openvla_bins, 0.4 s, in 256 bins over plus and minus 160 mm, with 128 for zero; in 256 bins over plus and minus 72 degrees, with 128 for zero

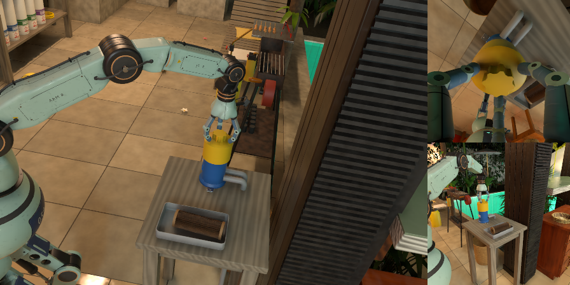R 21 -26 1311, -12 80 59, 2 60 -80, 66, tips 0 -41 147, 36 21 146, -36 20 147. Camera 953, 12 -80 -59

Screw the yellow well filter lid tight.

128 128 128 138 61 78 120 128 128 128 128 128 128 128 128 128
